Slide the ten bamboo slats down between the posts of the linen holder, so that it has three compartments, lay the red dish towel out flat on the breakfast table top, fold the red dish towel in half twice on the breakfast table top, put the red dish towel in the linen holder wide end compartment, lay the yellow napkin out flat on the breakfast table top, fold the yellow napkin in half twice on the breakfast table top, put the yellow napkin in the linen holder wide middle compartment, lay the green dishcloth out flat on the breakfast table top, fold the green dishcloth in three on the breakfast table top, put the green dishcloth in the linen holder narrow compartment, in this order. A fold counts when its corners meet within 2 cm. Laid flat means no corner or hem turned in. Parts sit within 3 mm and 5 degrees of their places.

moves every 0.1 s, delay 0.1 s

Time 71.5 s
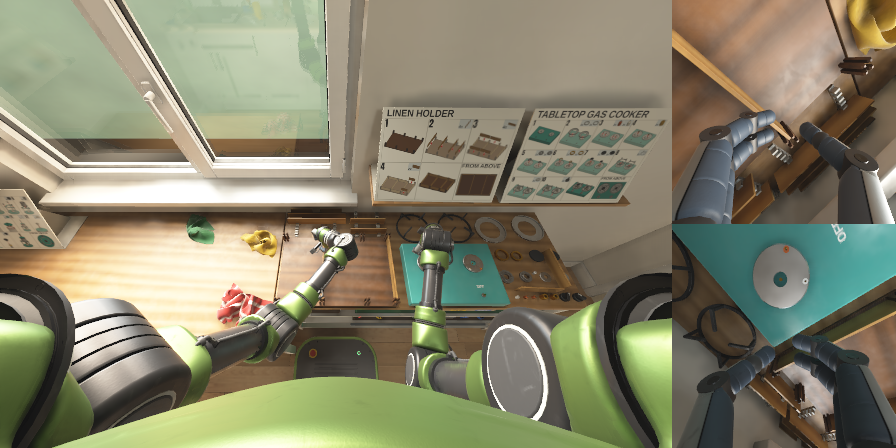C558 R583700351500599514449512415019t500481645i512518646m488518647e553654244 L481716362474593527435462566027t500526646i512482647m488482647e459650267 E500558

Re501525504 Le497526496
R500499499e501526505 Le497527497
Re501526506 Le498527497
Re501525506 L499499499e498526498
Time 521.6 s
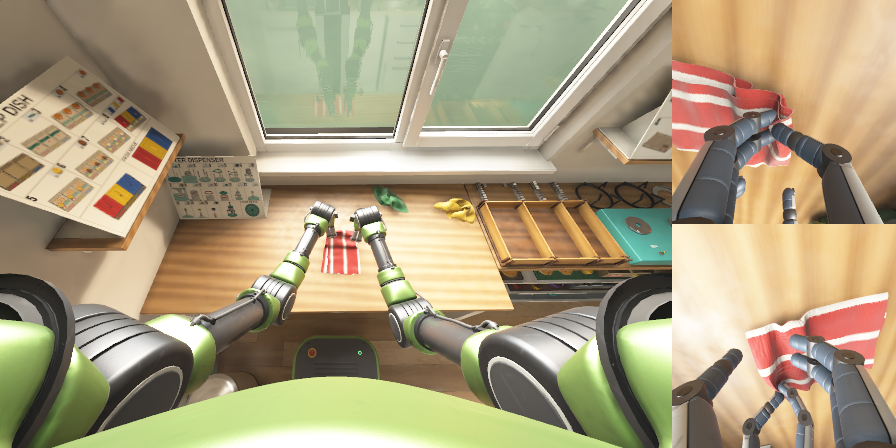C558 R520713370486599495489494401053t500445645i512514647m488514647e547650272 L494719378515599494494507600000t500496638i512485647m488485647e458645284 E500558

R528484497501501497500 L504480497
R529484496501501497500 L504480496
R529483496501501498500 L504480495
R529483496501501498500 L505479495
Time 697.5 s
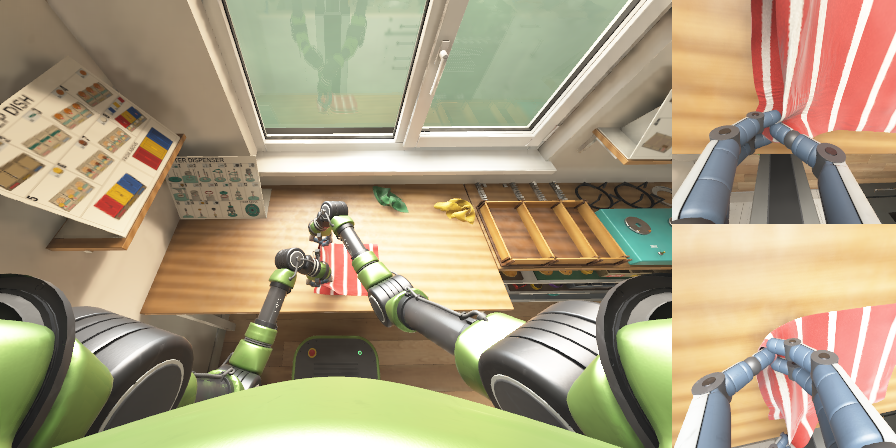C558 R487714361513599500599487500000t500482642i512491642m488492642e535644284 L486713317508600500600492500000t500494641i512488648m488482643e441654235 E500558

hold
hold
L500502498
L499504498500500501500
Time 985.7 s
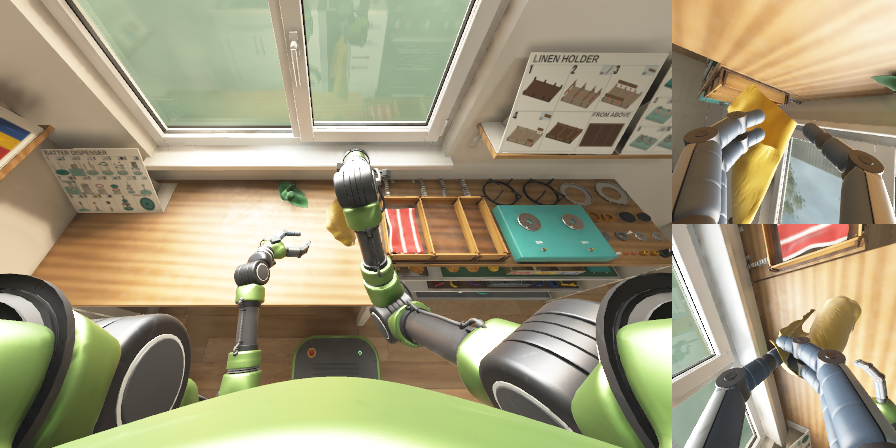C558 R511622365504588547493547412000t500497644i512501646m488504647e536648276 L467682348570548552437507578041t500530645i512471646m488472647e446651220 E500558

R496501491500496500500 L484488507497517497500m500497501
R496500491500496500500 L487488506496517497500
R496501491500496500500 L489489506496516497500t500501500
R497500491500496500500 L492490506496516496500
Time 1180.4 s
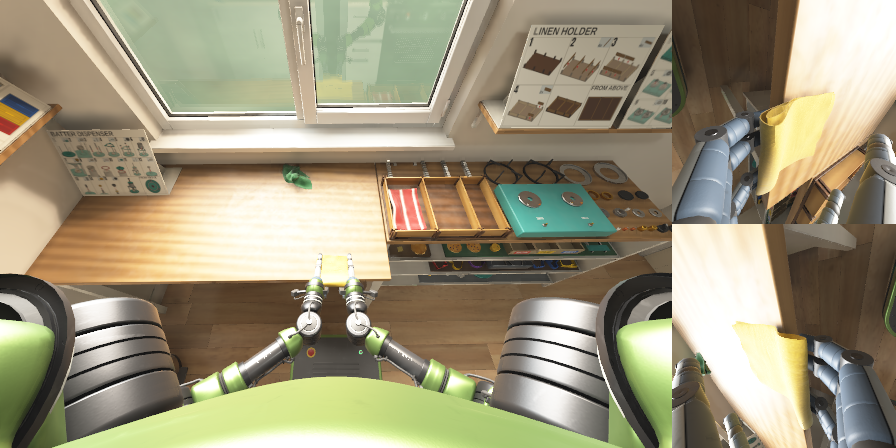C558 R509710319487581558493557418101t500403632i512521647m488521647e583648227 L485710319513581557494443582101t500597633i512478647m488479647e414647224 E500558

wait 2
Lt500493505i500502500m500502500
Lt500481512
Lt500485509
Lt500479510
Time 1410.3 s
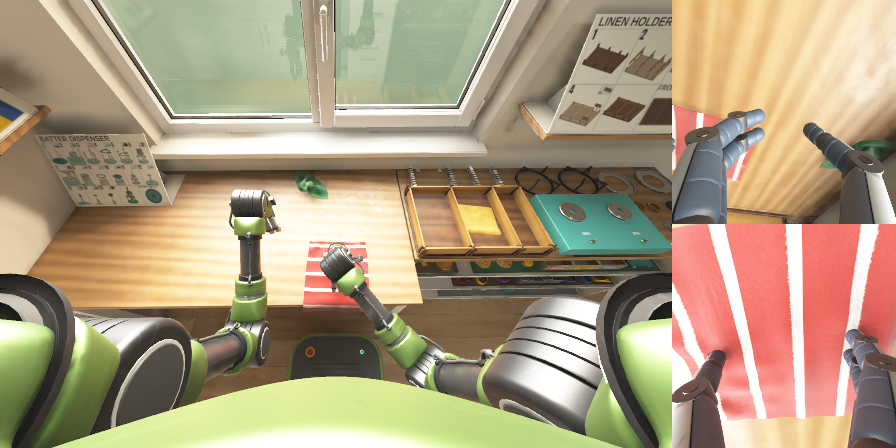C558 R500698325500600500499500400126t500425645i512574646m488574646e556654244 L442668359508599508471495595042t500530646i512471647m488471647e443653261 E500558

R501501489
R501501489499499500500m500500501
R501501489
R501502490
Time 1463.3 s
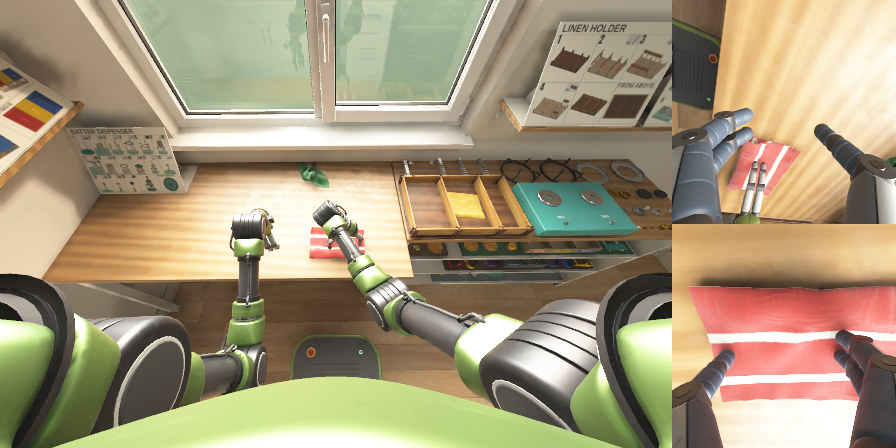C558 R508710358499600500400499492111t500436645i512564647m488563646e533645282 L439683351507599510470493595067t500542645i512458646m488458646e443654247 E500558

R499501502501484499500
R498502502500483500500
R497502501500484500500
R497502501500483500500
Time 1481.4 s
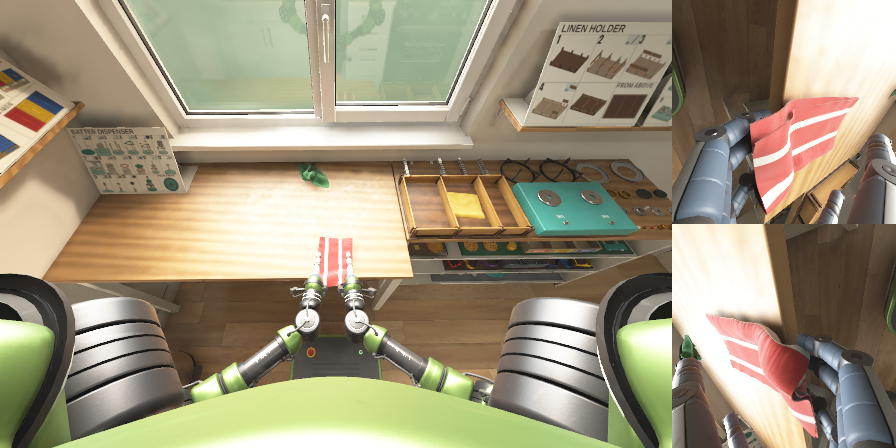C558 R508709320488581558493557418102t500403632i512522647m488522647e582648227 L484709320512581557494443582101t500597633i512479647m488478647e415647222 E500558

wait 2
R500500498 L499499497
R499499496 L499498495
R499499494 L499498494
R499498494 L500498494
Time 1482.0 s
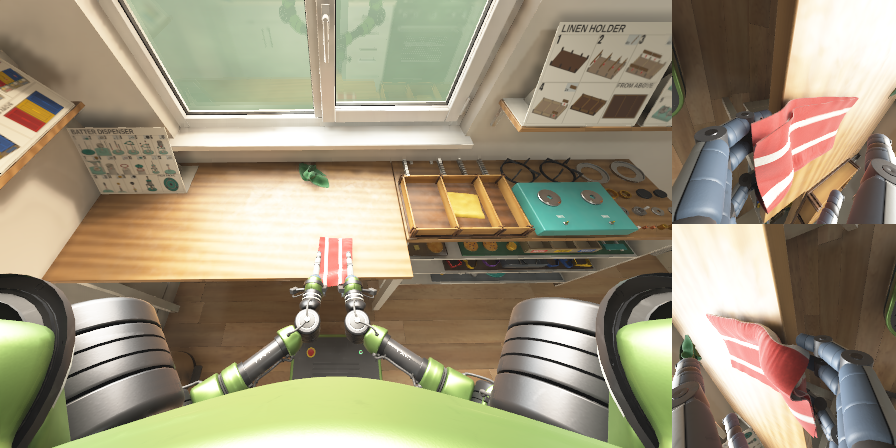C558 R508709320488581558493557418102t500403632i512522647m488522647e582648227 L484708320512581557494443582101t500597633i512479647m488478647e414647222 E500558

R500499495 L500499493
R500499495 L499499493
hold
hold
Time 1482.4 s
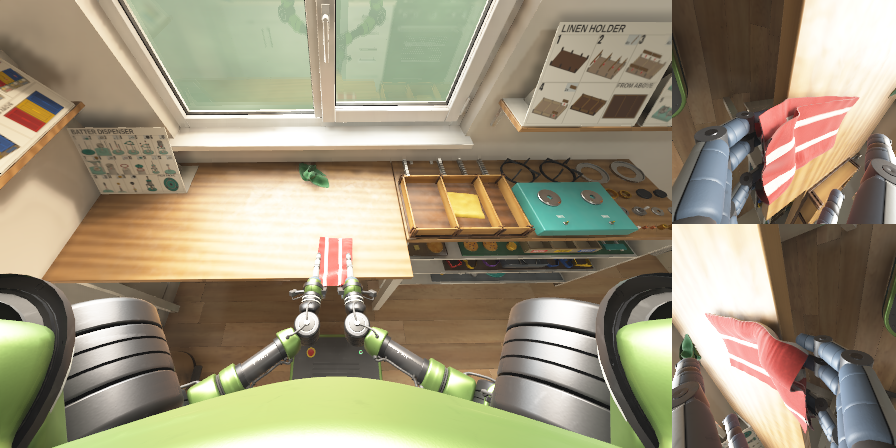C558 R508708318488581558493557418102t500403632i512522647m488522647e583648227 L484708318513581557493443582101t500597633i512479647m488478647e412646222 E500558

hold
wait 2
R500500502
R500500504 L500500500
R499499505 L500500501
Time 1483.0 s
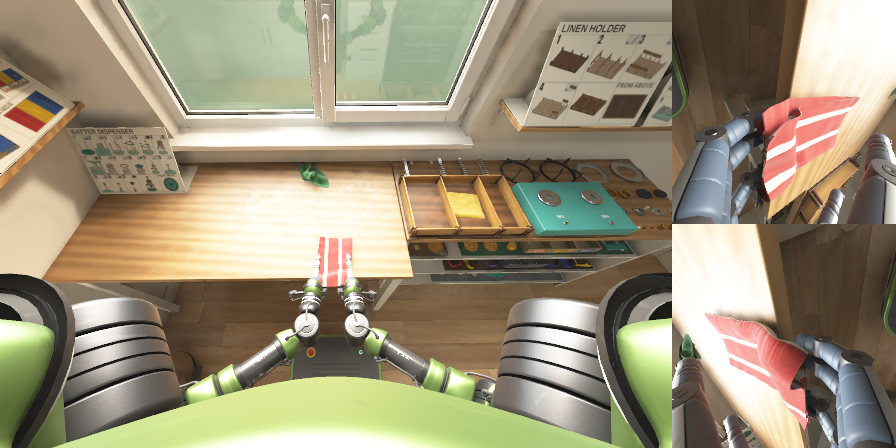C558 R508708318488581558493557418102t500403632i512522647m488522647e583648228 L484708317513581557494443582101t500597633i512479647m488478647e412646222 E500558

R499499505
hold
hold
hold
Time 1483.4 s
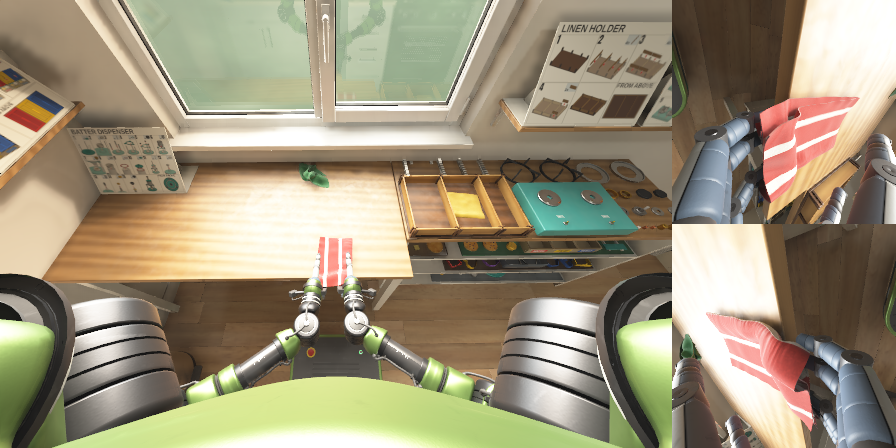C558 R508708319488581558493557418102t500403632i512522647m488522647e582648227 L484708318512581557494443582101t500597633i512479647m488478647e412646222 E500558

hold
hold
Lt500494505i500502500m500502500
Lt500482511
Lt500486508i500501500
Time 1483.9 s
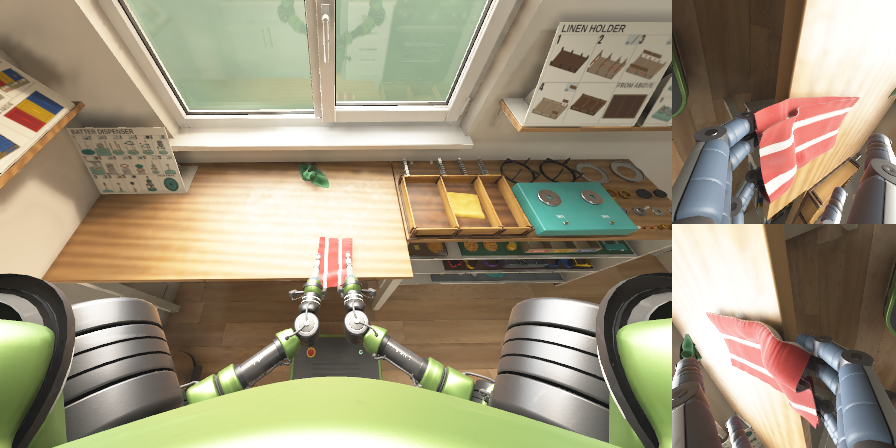C558 R508708319488581558493557418102t500403632i512522647m488522647e582648227 L484708318513581557494443582099t500596634i512479647m488479647e412646222 E500558

Lt500483509
Lt500468510
Lt500467509
Lt500467506
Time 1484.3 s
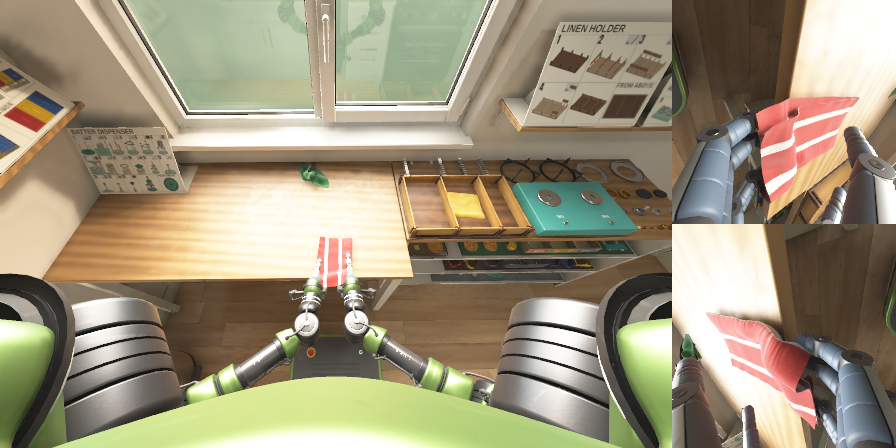C558 R508708319488581558493557418102t500403632i512522647m488522647e582648227 L484708318513581557494443582074t500571647i512480647m488480647e412646222 E500558

Lt500467500
Lt500467497
Lt500469494
Lt500476492
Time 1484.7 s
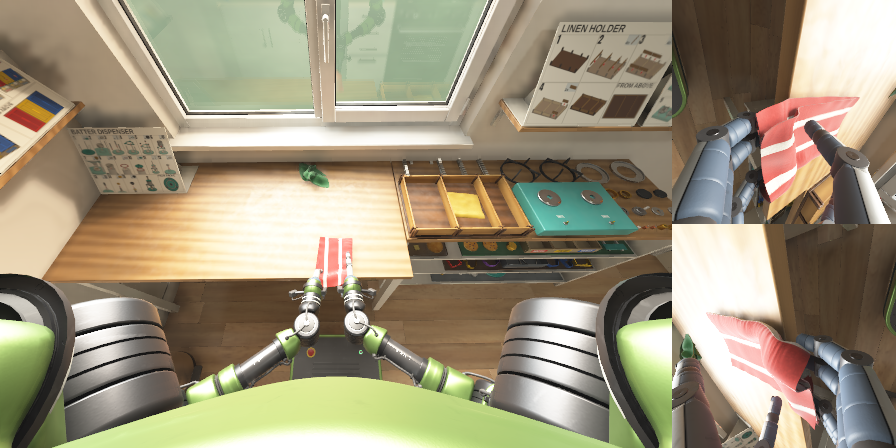C558 R508708319488581558493557418102t500403632i512522647m488522647e582648227 L484708318513581557494443582030t500527651i512480647m488480647e412646222 E500558

Lt500484492
hold
hold
hold
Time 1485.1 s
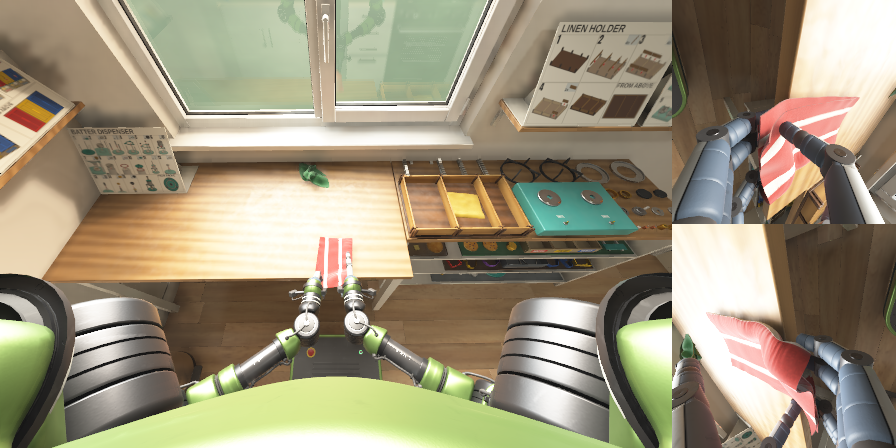C558 R508708319488581558493557418102t500403632i512522647m488522647e582648227 L484708318513581557494443582005t500503643i512480647m488480647e412646222 E500558

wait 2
Rt500505504i500498500m500498500
Rt500517511
Rt500513508
Rt500515508
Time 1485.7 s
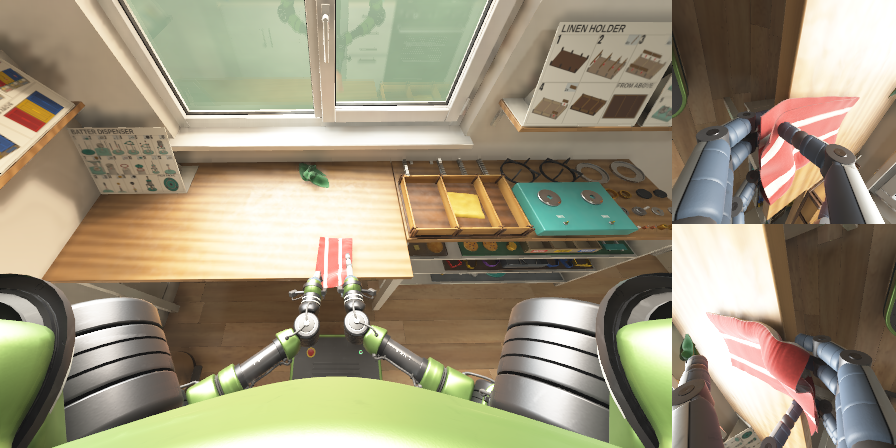C558 R508708319488581558493557418095t500409637i512520647m488521647e582648227 L484708318513581557494443582005t500502642i512480647m488480647e412646222 E500558

Rt500532511
Rt500532510
Rt500533507
Rt500533501
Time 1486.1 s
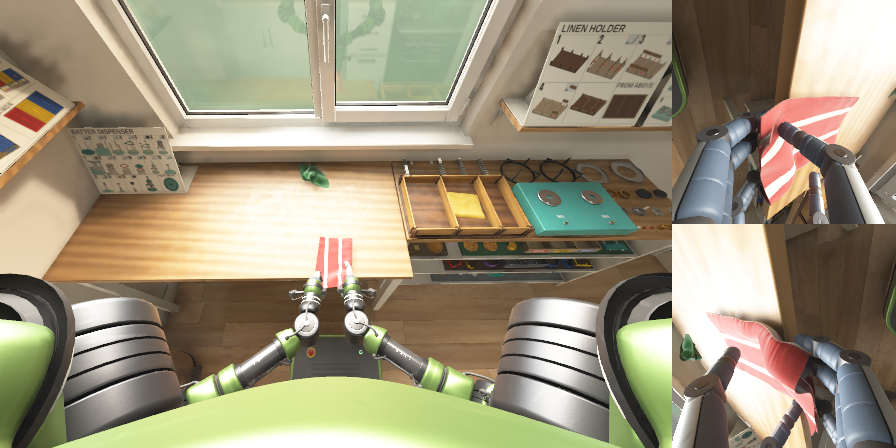C558 R508708319488581558493557418058t500445651i512520647m488520647e582648227 L484708318513581557494443582005t500502642i512480647m488480647e412646222 E500558

Rt500533498
Rt500532495
Rt500525493
Rt500518492
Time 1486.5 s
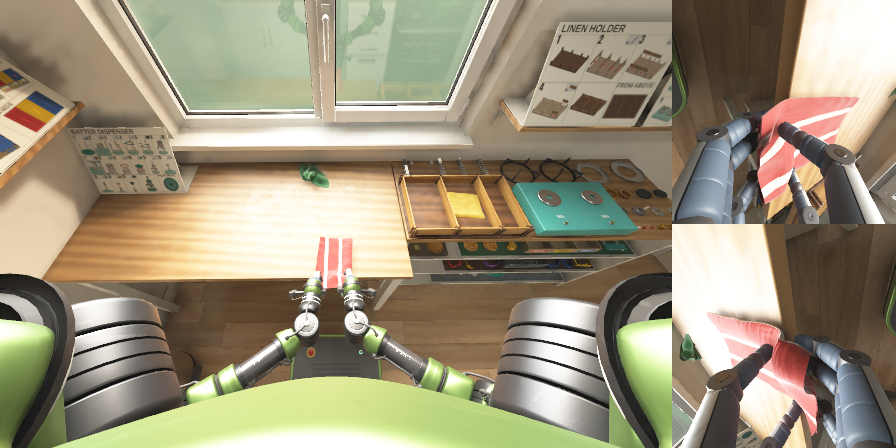C558 R508708319488581558493557418018t500484650i512520647m488520647e582648227 L484708318513581557494443582005t500502642i512480647m488480647e412646222 E500558

hold
Rt500505496
hold
hold
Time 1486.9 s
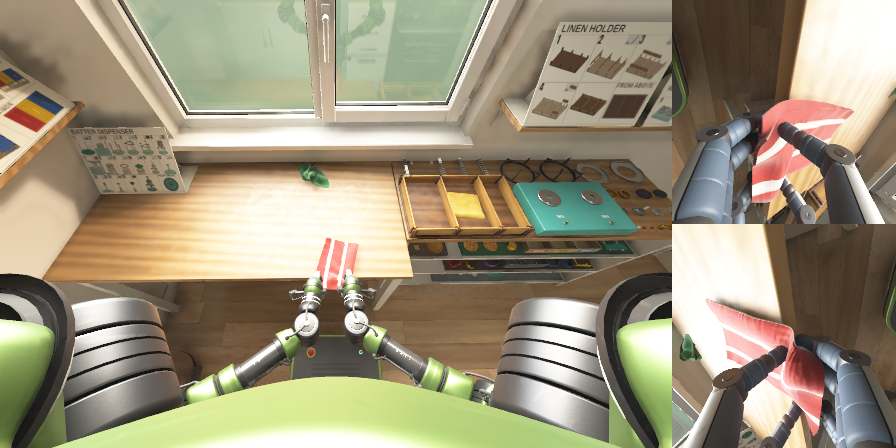C558 R508708319488581558493557418006t500497642i512520647m488520647e582648227 L484708318513581557494443582004t500502642i512480647m488480647e412646222 E500558

hold
R500499498t500497503i500496500m500497500 L500499498t500504504i500503500m500504500
R500499497t500499503i500494500m500495500 L500499497t500502504i500505500m500506500
R500499495m500495500 L501499495
R500500493t500504501i500494500m500494500 L501500494t500497501i500505500m500506500
R500500493i500493500m500494500 L501500494i500505500m500506500
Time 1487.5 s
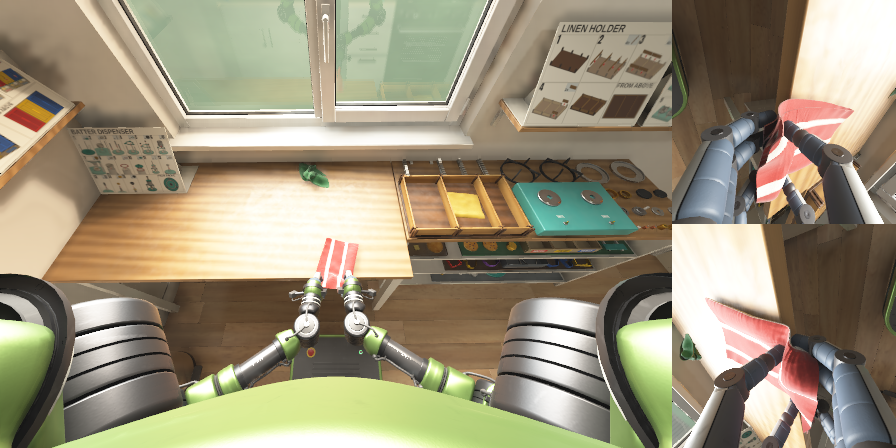C558 R508708319488581558493557418005t500495646i512516647m488517647e583648227 L484708317513581557494443582003t500505646i512484647m488484647e412646223 E500558

Ri500493499m500493499 L501500495i500506499m500507499
R500500497t500502499i500491499m500492499 Li500507499m500509499
Ri500490498m500491498 Li500507499m500509498
Ri500490498 Li500508499m500507498
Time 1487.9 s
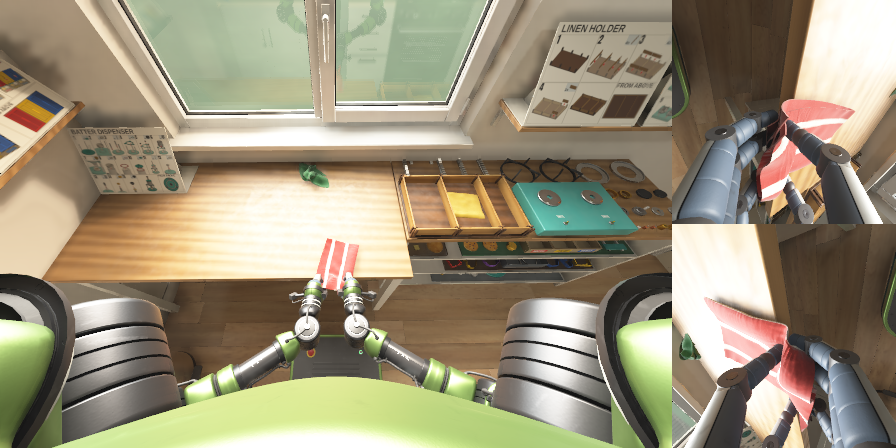C558 R508708317488581558493557418003t500494647i512513649m488514648e584648228 L484708315513581558494443582002t500505647i512486648m488487649e410646223 E500558

Ri500495498m500491498 Li500509499m500504498
Rt500516492i500487494m500488495 Li500507498
Rt500527484i500479489m500480490 Lt500484492i500512494m500514494
Rt500534477i500471485m500473486 Lt500474484i500521489m500523489
Lt500467477i500527485m500530485
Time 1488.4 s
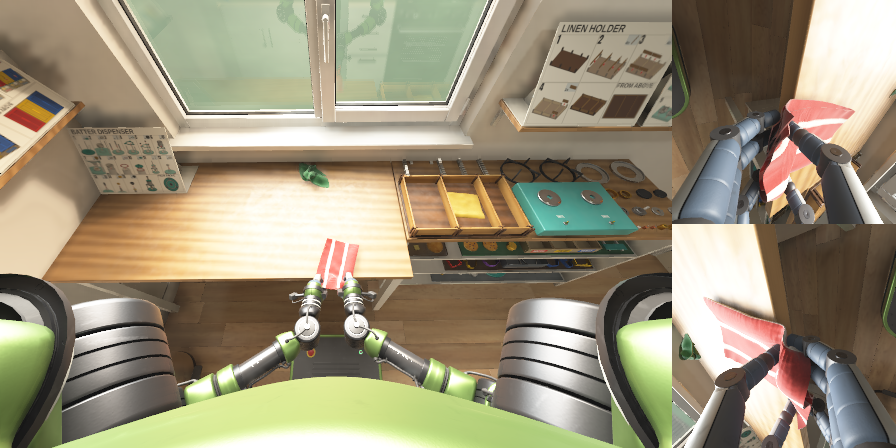C558 R508708317488581558493557418001t500493647i512511648m488512648e584648228 L484708315513581557494443582001t500506647i512488648m488487648e410646224 E500558

Ri500472485
Li500527486
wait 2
R500496502 L500495502
R500491504499500500500 L500489504499500500500
R500484508498500500500 L501481507498500500500
R500479511 L501476510
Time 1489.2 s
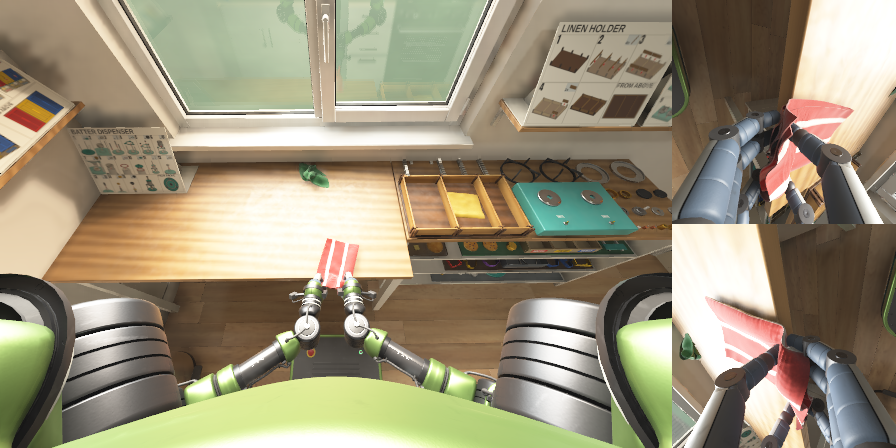C558 R508707317488581558493557418001t500494647i512511648m488512648e584648228 L484707316513581557493443582000t500505647i512488648m488488648e411646223 E500558

R499476514498499500500 L501472511498501500500
R498474516498499500500 L500470512498501500500
R498472518498499500500 L499468513498501500500
R500470520498500500500 L499467514498501500500
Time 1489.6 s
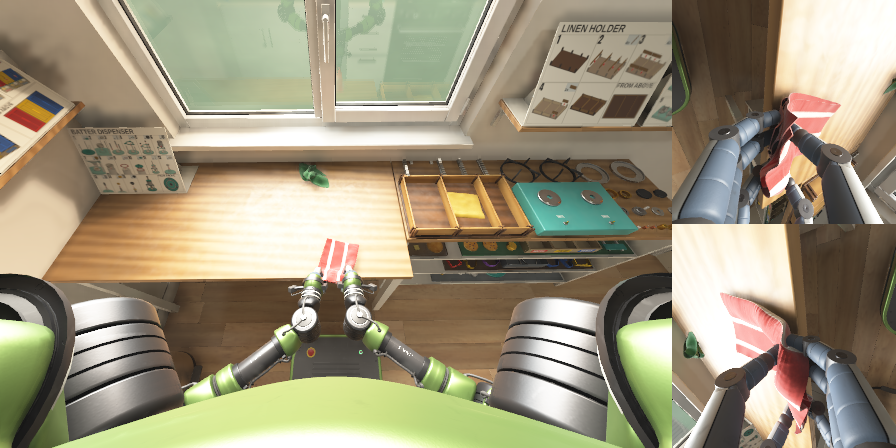C558 R507700321488582555494555417001t500494647i512511648m488512648e581648226 L485699319513582555494445583000t500505647i512488648m488488648e412646221 E500558

R501470521497500500500 L499466516497500500500
R501470522497500500500 L500466518497500500500
R500470523497499500500 L500466522497500500500
R500469524497499500500 L499466525497501500500
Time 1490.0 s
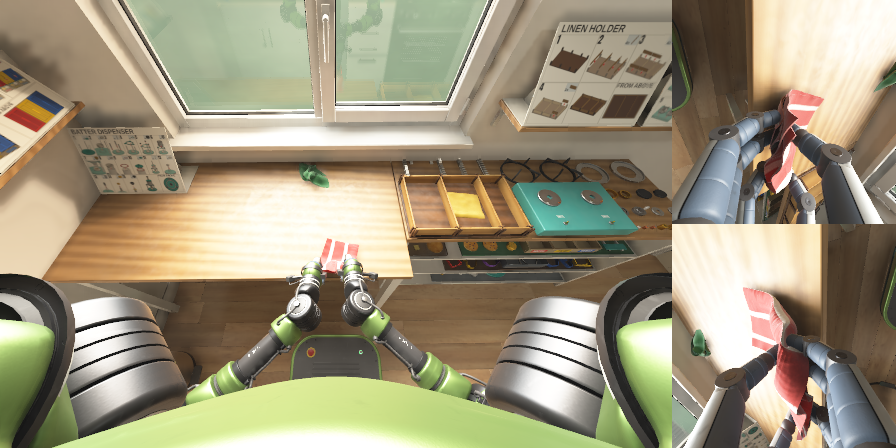C558 R507691328487584553494552415001t500494647i512511648m488512648e577649225 L484689324513584552494448585000t500505647i512488648m488488648e417647219 E500558

R500468526497500500500 L499465526497501500500
R501467527497500500500 L500463527497501500500
R501468527497500499500 L500463527497500500500
R501468527497499499500 L500465527497500500500
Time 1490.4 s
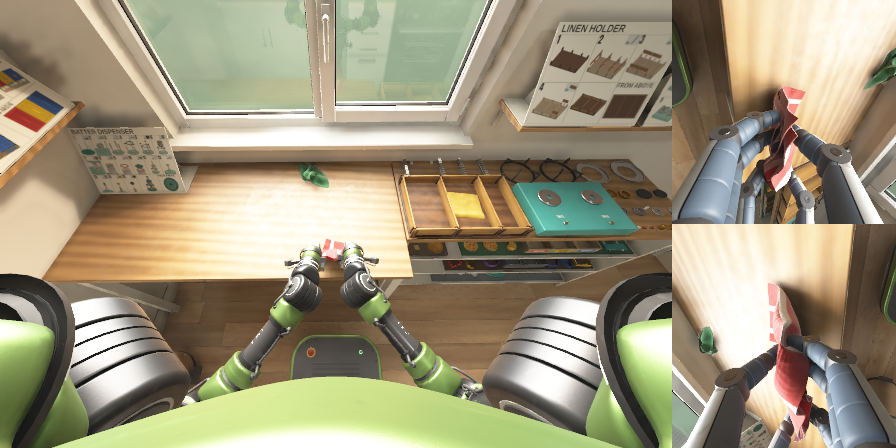C558 R507681336487586549494549413001t500494647i512511648m488512648e569651228 L484678332513586549495451587000t500505647i512488648m488488648e425650222 E500558

R501470527 L500466527497501500500
R501470527498499500500 L500468528497501500500
R501472527498500500500 L500468530
R501473526497500500500 L499469530498500500500
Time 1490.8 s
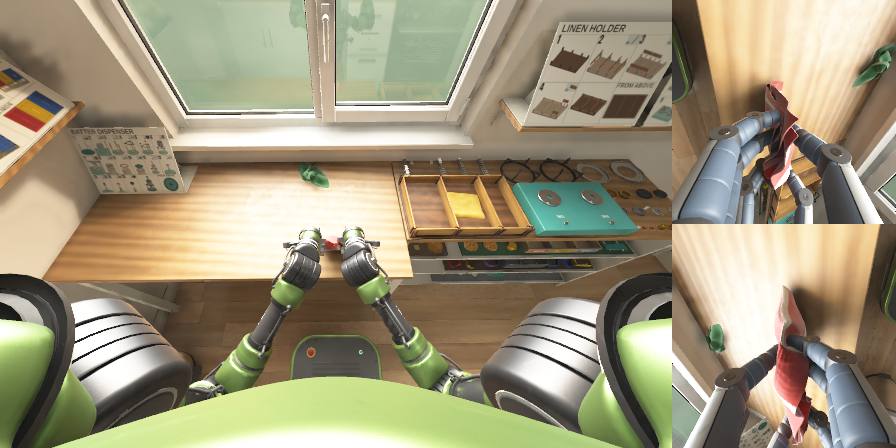C558 R507672344487587547495546412001t500494647i512511648m488512648e562653234 L484668341514588546495454589000t500505647i512488648m488488648e433653230 E500558

R500474525 L500469529498500500500
R500473523498500500500 L501469527498501500500
R500473520498500499500 L501469522498501500500
R501473516 L501469517498501500500
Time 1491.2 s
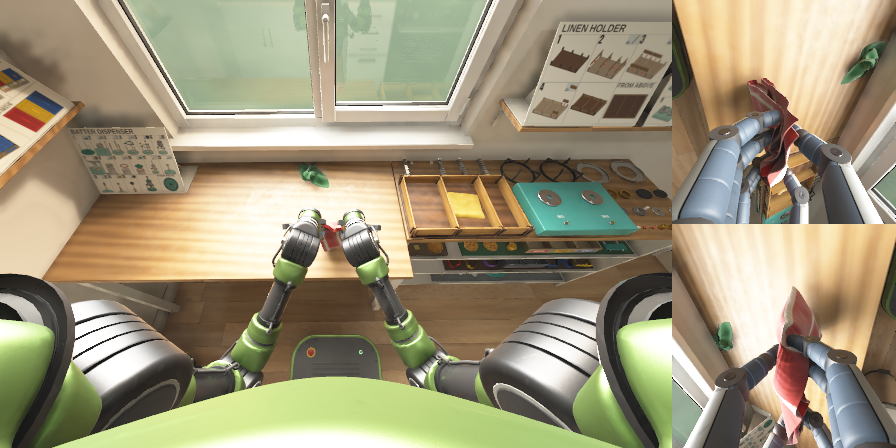C558 R507664351486589544495544410001t500494647i512511648m488512648e555654243 L484660349514589544495456590000t500505647i512488648m488488648e441654241 E500558

R501472512 L499469513
R502471508499500500500 L498469510
R502471505 L499469508
R501471504 L499469507
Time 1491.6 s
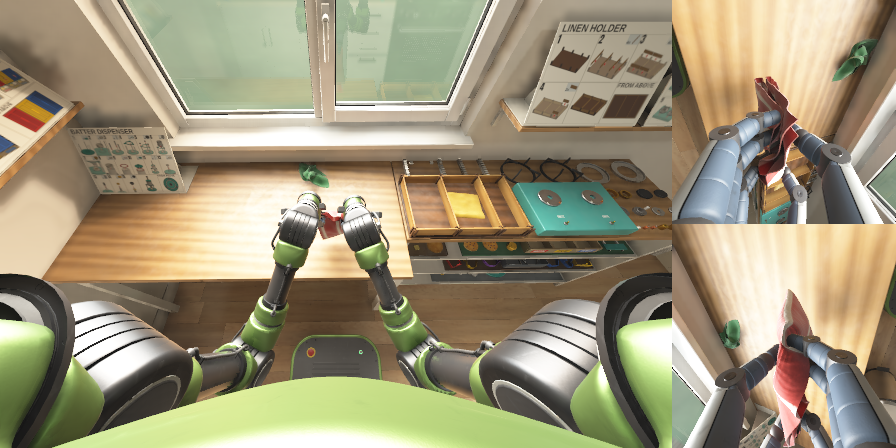C558 R507655357487589543495542410001t500494647i512511648m488512648e551654251 L484649355514590542496458591000t500505647i512488648m488488648e446654251 E500558

R501470503 L499469506
R501470503 L499471504
R501473501 L500474502
R500479500 L500478500
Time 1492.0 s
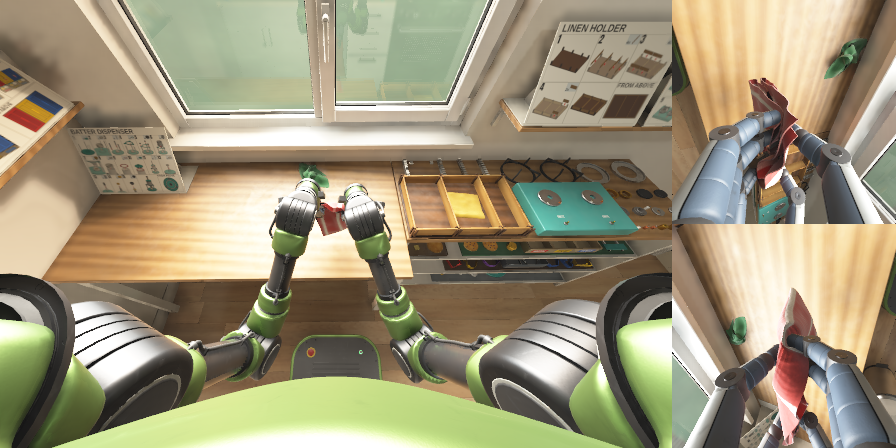C558 R507645358487590542495542409001t500494647i512511648m488512648e547653257 L484640358514590542496458591000t500505647i512488648m488488648e450653258 E500558

R500487499 L500486499
hold
hold
L500498499
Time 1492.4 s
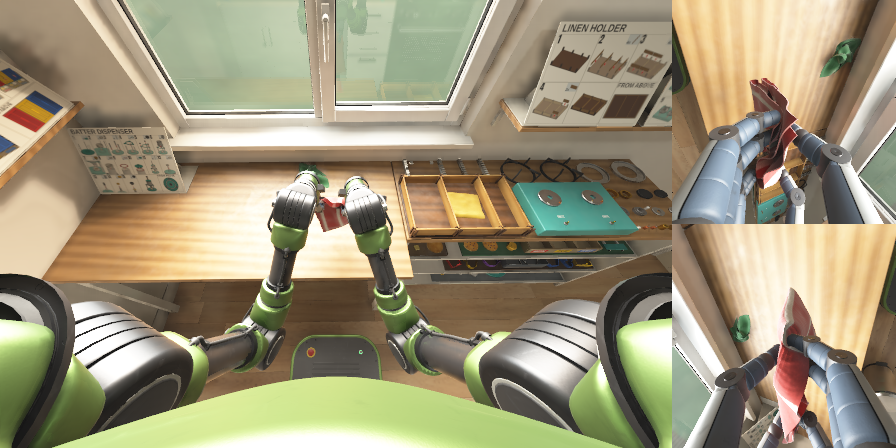C558 R507640358487590542495542409001t500494647i512511648m488512648e545653261 L484635358514589542496458591000t500505647i512488648m488488648e451653262 E500558

hold
hold
hold
hold
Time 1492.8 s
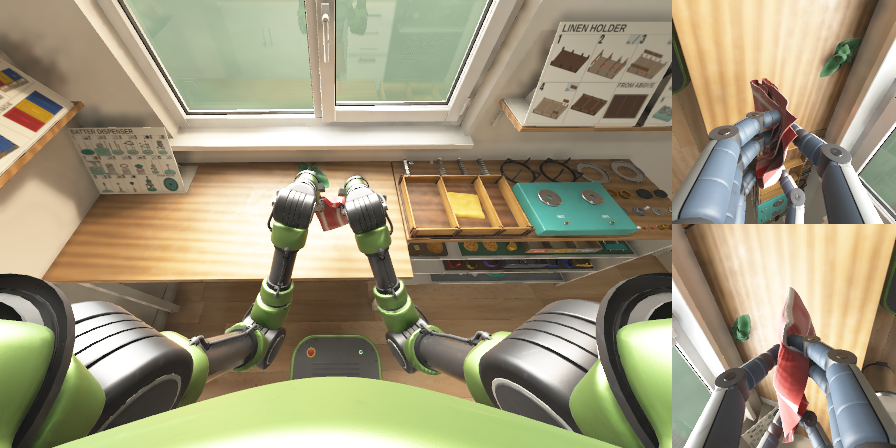C558 R507640358487590542495542409001t500494647i512511648m488512648e545653261 L484635358514589542496458591000t500505647i512488648m488488648e451652262 E500558

hold
hold
hold
hold
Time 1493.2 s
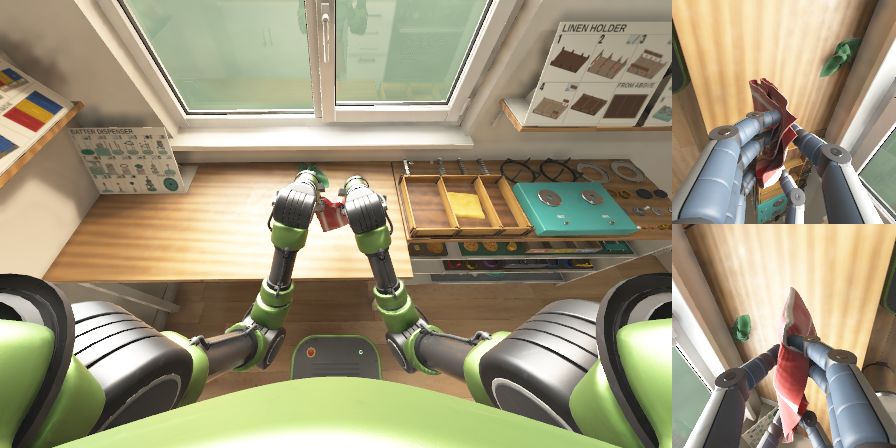C558 R507640358487590542495542409001t500494647i512511648m488512648e545653261 L485635358514589542496458591000t500505647i512488648m488488648e451652262 E500558

B500499500
B502493500
B504484500
B507473500
B509464500
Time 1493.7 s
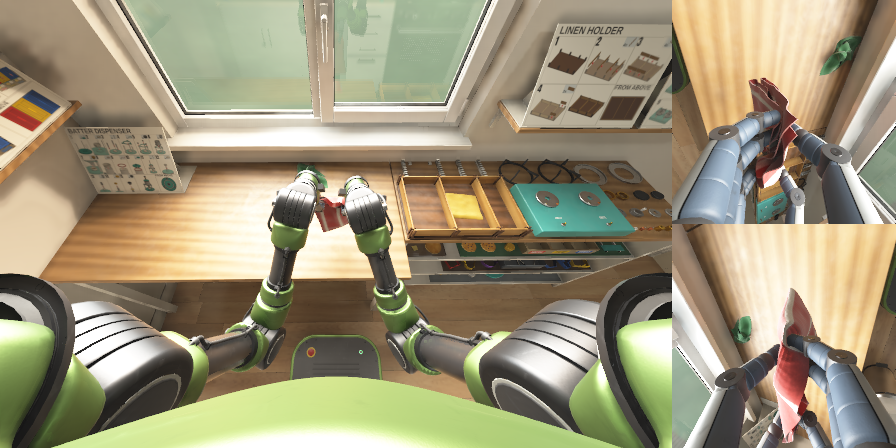C558 R508640359487590542495542409001t500494647i512511648m488512648e546653261 L485635358514589543496458590000t500505647i512488648m488488648e452652263 E500558

B511456500
B512448500
B514442500
B516437500
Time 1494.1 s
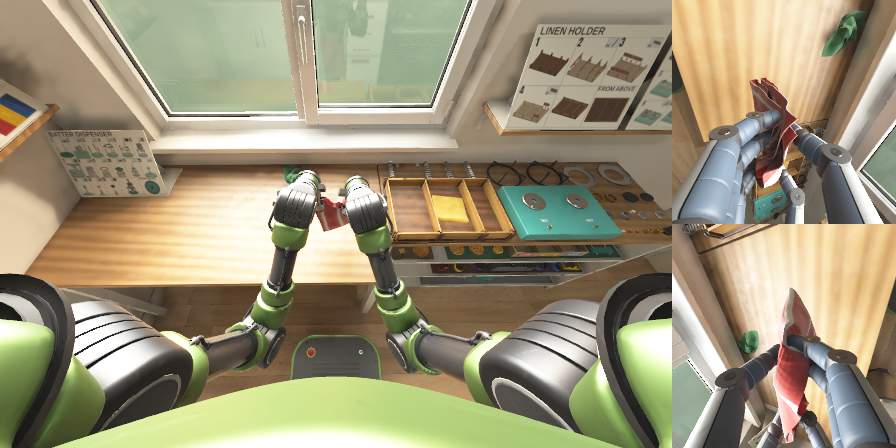C558 R508640359487590542495542409001t500494647i512511648m488512648e543653260 L485635358514589542496458591000t500505647i512488648m488488648e449652262 E500558

B517434500
B517431500
B517430500
B517430500
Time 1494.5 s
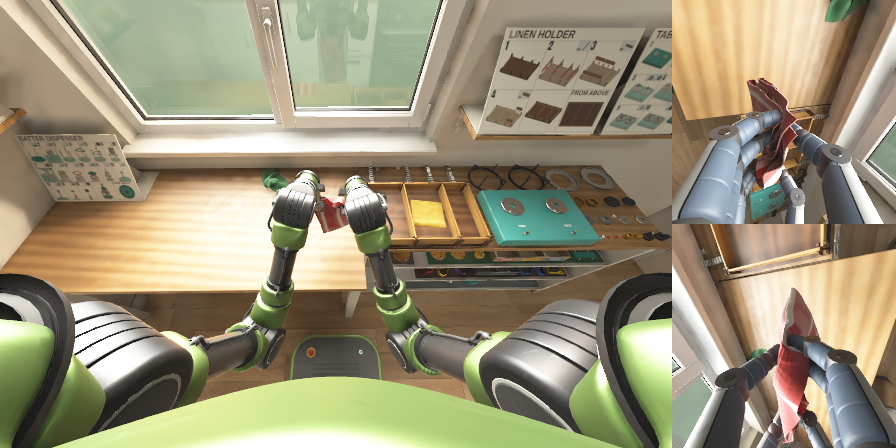C558 R508640358487590542495542409001t500494647i512511648m488512648e542653260 L485635358514589542496458591000t500505647i512488648m488488648e448652261 E500558

B517432500
B516436499
R499499499 B515441499
B513447500
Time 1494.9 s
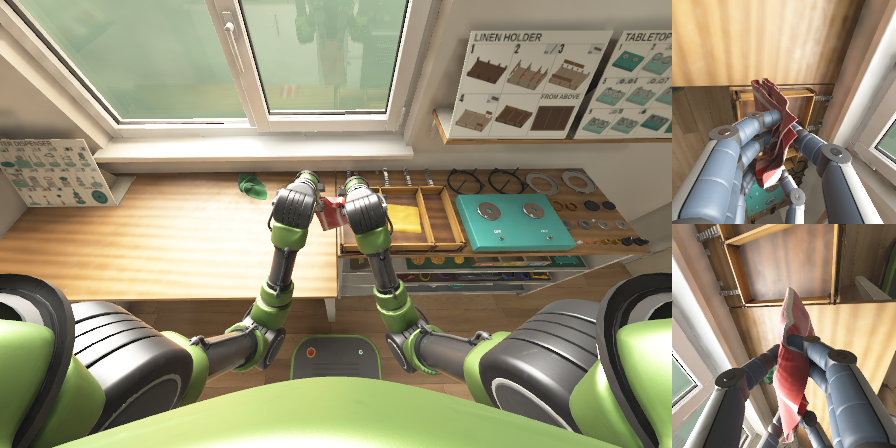C558 R507640358486590542495542409001t500494647i512511648m488512648e545653261 L484635358514590542496458591000t500505647i512488648m488488648e451652262 E500558

B511454500
B509463500
B507472500
B505481500
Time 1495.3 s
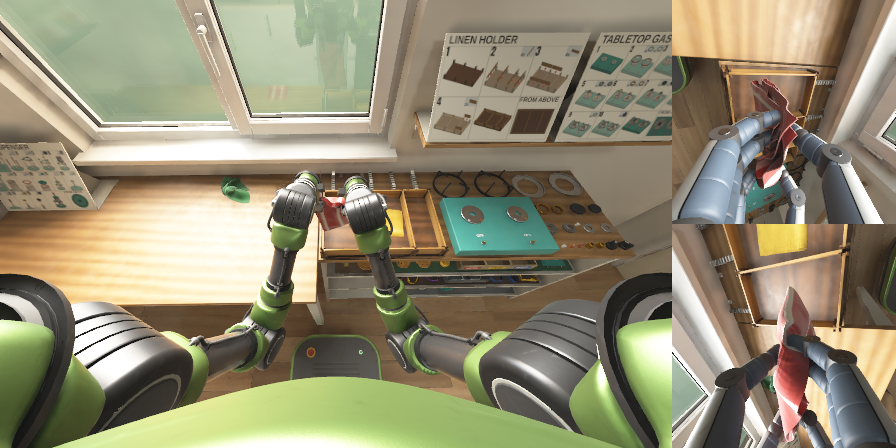C558 R507640358486590542495542409001t500494647i512511648m488512648e542653260 L484635358513590542496458591000t500505647i512488648m488488648e449652262 E500558

B502491500
hold
hold
hold
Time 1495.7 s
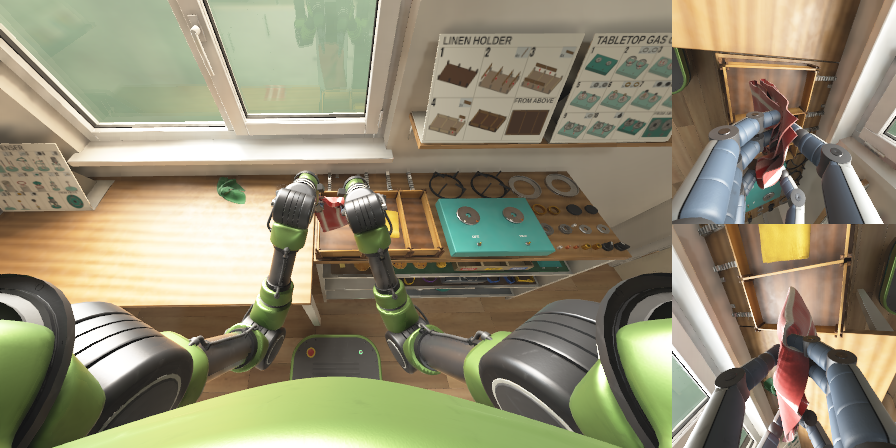C558 R507640358487590542495542409001t500494647i512511648m488512648e545653261 L484635358514590542496458591000t500505647i512488648m488488648e451652262 E500558

hold
hold
hold
hold
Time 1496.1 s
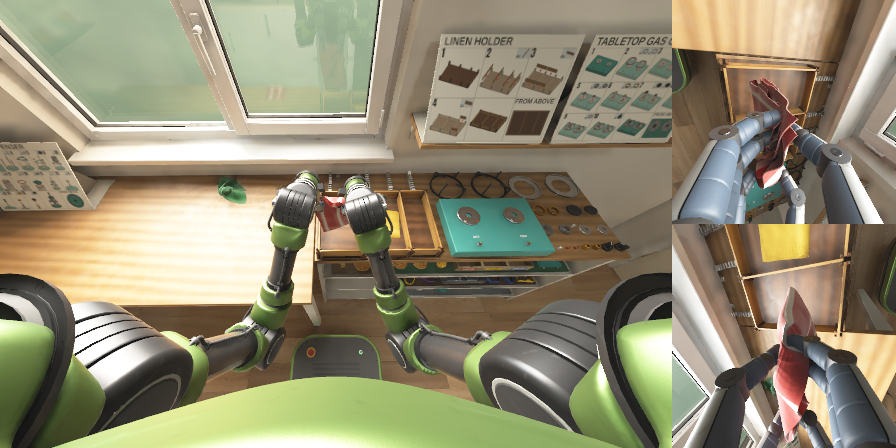C558 R507640358487590542495542409001t500494647i512511648m488512648e545653261 L484635358514589542496458591000t500505647i512488648m488488648e451652262 E500558

hold
hold
L500499499
hold
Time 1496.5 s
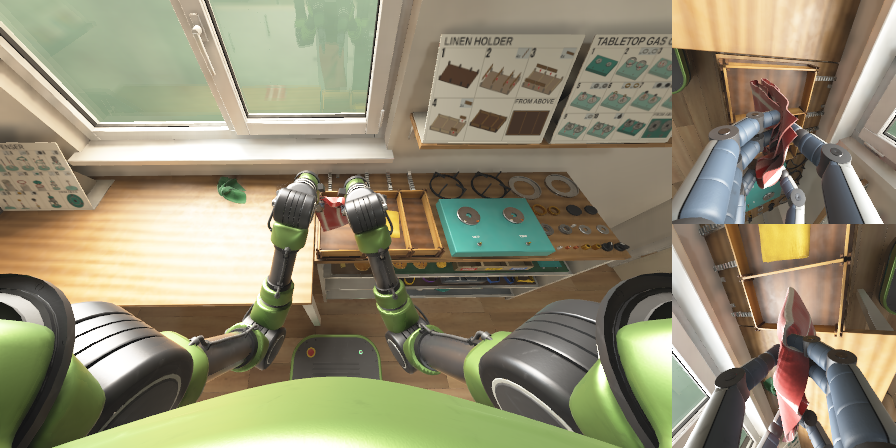C558 R507640358487590542495542409001t500494647i512511648m488512648e545653261 L485635358514589542496458591000t500505647i512488648m488488648e452652262 E500558

hold
hold
R502500506 L501499506
R504500513501500501500 L503498514501500501500
R506501525 L505497526
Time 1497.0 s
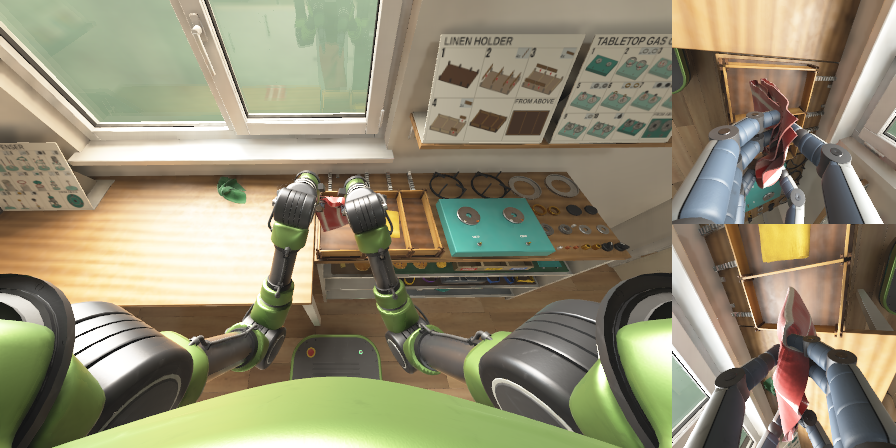C558 R507640359487590542495542409001t500494647i512511648m488512648e545653261 L485635359514589542496458591000t500505647i512488648m488488648e452652263 E500558

R508502534502500502500 L507496535502500502500
R508502540502500502500 L508496540502500503500
R508502542502500503500 L508496542502499503500
R509502543502501503500 L508496543502499503500
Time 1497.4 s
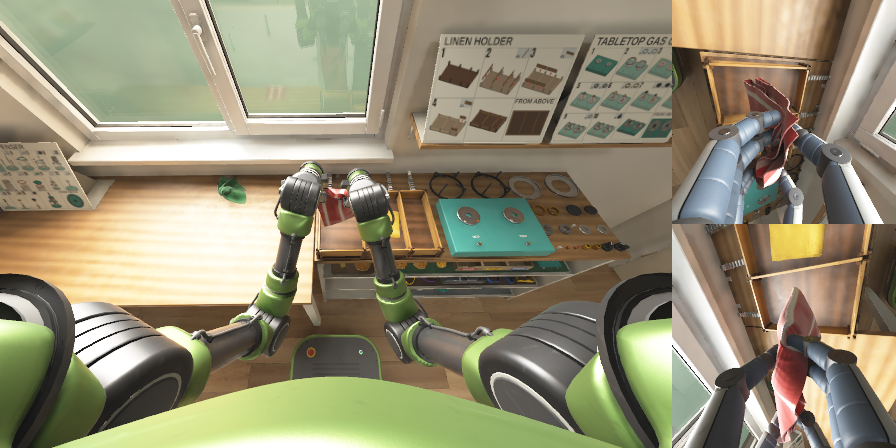C558 R509640368485589543494543410001t500494647i512511648m488512648e544652266 L487634368512589544497456590000t500505647i512488648m488488648e455650270 E500558

R510502543503501503500 L508497544503499502500
R510502544 L508498545503500502500
R510503545503500502500 L508499547503500502500
R509504547503500502500 L508499549503500502500
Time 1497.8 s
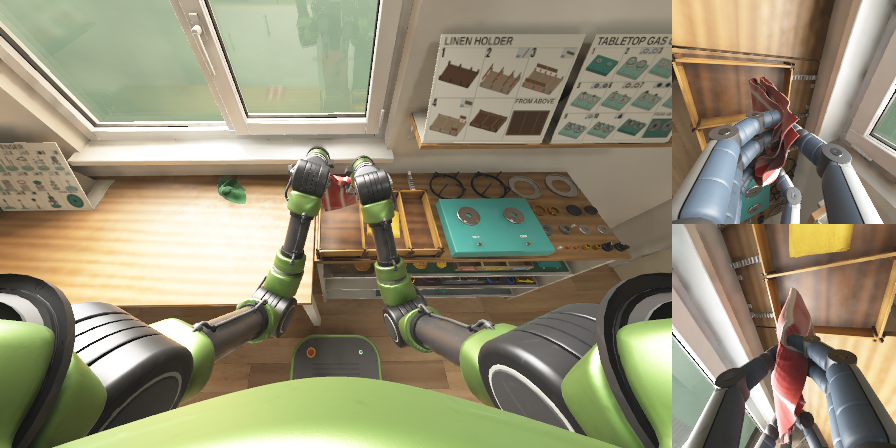C558 R512641382482587545492544411001t500494647i512512648m488512648e544649274 L489634382509589545498455589000t500505647i512488647m488488648e458647279 E500558

R508505550504500501500 L507499553504500501500
R505505555504501501500 L504500557504500501500
R502506559505501500500 L501502561505500500500
R500508560505501500500 L499505561505500500500
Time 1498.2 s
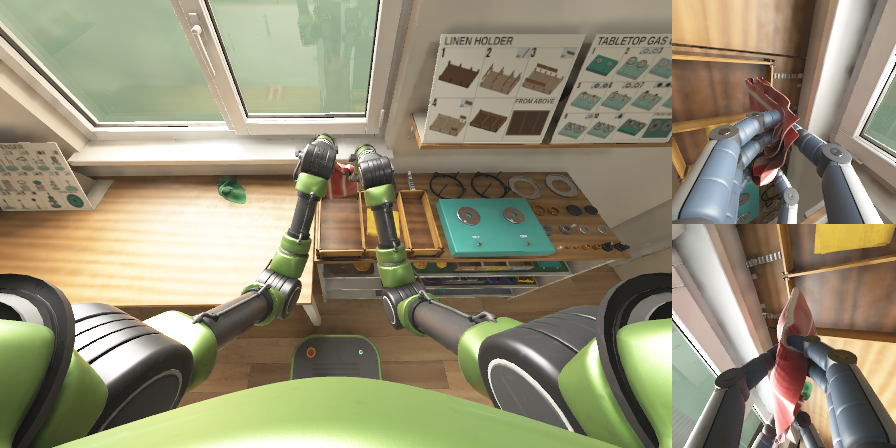C558 R514642398481586548491547412001t500494647i512512648m488512648e543646283 L492634399507587548499452588000t500505647i512488647m488488648e461641289 E500558

R499510558505501499500 L498507559505500499500
R500511549505501499500 L498509549505499499500
R500512538505501500500 L497510538505499499500
R501515525 L497513524
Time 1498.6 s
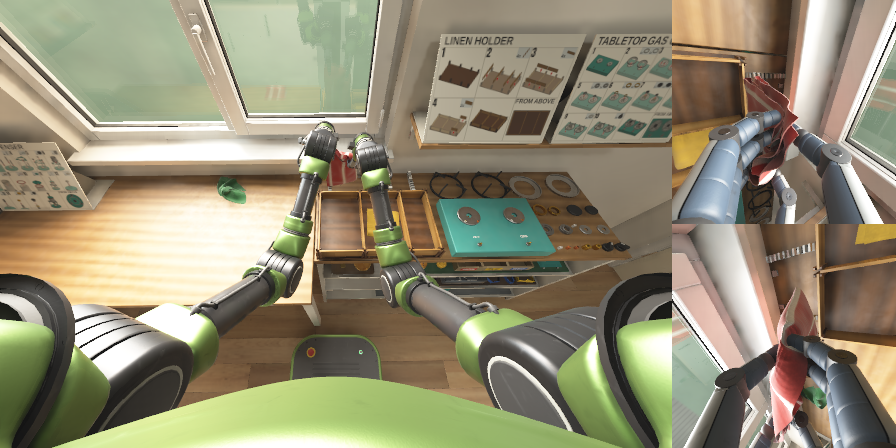C558 R514645416481584552491551414001t500494647i512512648m488512648e542640294 L492637417507585552498448586000t500505647i512488647m488488648e462635299 E500558

R501518515 L497516514503500500500
R501523509 L498520507
R501527506 L499524505
R501527504 L500524503
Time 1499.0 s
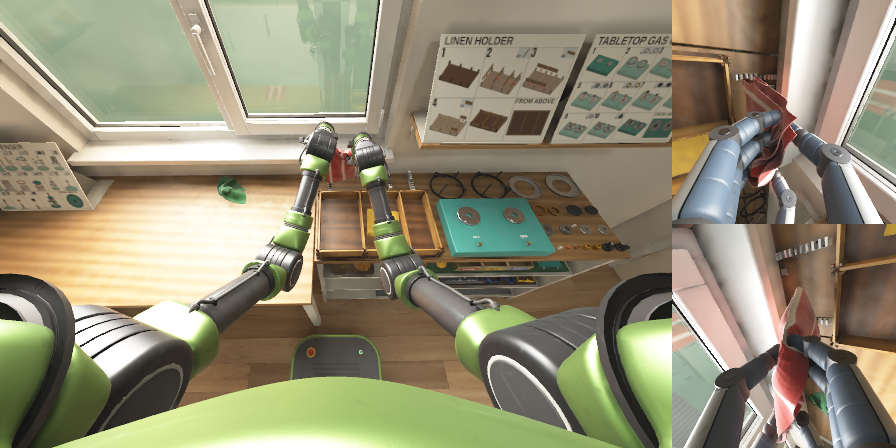C558 R514650423481582554490553416001t500494647i512512648m488512648e541638297 L491642424507584554498446584000t500505647i512488647m488488648e462633301 E500558

R500525501500500499500 L500521501
R499519496499500499500 L499516495499500500500
R499515490497500499500 L499511488498500500500
R499511482496499499500 L498509480497500500500
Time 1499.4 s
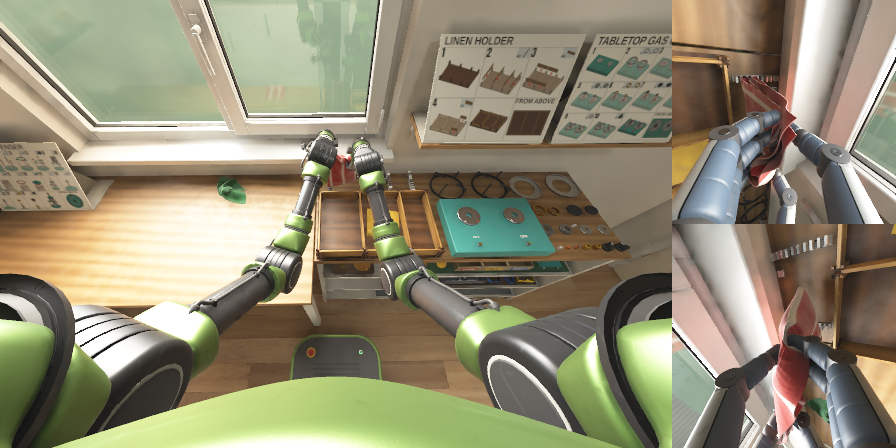C558 R514658424481582554490553416001t500494647i512512648m488512648e542638296 L491650425507584554498446584000t500505647i512488647m488488648e462634300 E500558

R500509475496499500500 L498507472496500500500
R501507470496499500500 L499506465496501499500
R502506467496499500500 L499506460495501499500
R501506467496499499500 L499506461496501500500
